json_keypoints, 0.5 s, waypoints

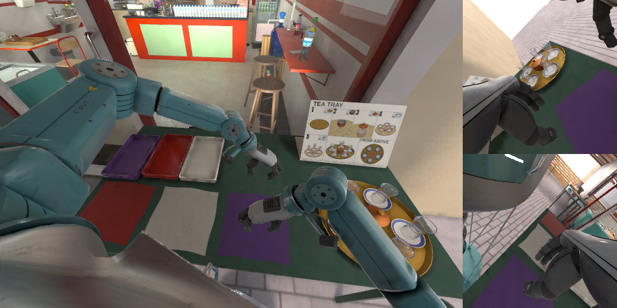R 296 52 193, 0 0 -100, -38 93 0, 45, tips 15 17 124, 21 77 125, 4 77 126. L 466 113 193, 0 -1 -100, -38 93 0, 46, tips 15 -17 124, 21 -77 125, 4 -77 125. Base. Head 28 46. Camera 104 38 667, 61 33 -72, 47 -88 0
{"right": {"points": [296.4, 52.7, 312.9, 308.8, 22.2, 193.0, 284.1, 82.6, 192.8], "thumb": [15.0, 16.8, 124.4], "index": [20.9, 76.6, 125.3], "middle": [4.3, 77.4, 125.8]}, "left": {"points": [466.0, 114.0, 312.8, 453.4, 143.8, 192.6, 478.0, 83.1, 192.9], "thumb": [15.2, -16.7, 124.0], "index": [20.9, -77.2, 125.4], "middle": [4.3, -77.3, 125.3]}, "base": [0.0, 0.0, 0.000], "head": [0.489, 0.804]}

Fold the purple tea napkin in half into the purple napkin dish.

{"right": {"points": [296.0, 52.6, 191.8, 308.4, 21.9, 71.9, 283.7, 82.8, 71.7], "thumb": [14.9, 16.5, 124.4], "index": [20.7, 77.3, 125.0], "middle": [4.3, 76.6, 125.5]}, "left": {"points": [466.1, 114.3, 192.1, 453.6, 144.0, 71.9, 478.3, 83.5, 72.2], "thumb": [15.4, -16.6, 124.0], "index": [20.9, -76.8, 125.3], "middle": [4.3, -77.8, 125.3]}, "base": [0.1, -0.2, 0.000]}
